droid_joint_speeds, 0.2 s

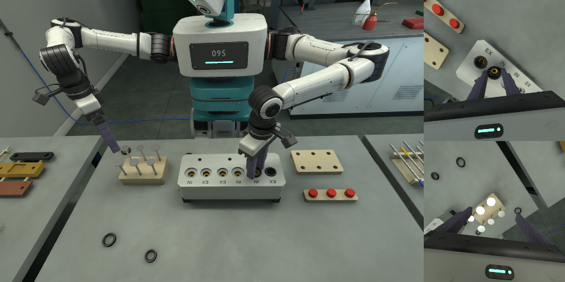R joints 136 64 -126 105 -70 92 -100, 418 -356 226, 0 0 -100, -71 -71 0, 128. L joints 100 32 -99 98 -82 86 -64, 463 127 132, 0 0 -100, 78 -63 0, 40. Torso joints 341. Base. Camera 861 58 664, -70 -11 -71, -9 99 -7

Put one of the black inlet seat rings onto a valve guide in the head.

[-0.04, 0.45, 0.05, 0.37, -0.25, 0.09, 0.05, 0.31, 0.05, 0.02, 0.03, 0.01, 0.05, 0.05, -0.01, 0.57, -0.001, 0.000, 0.000, 0.00]
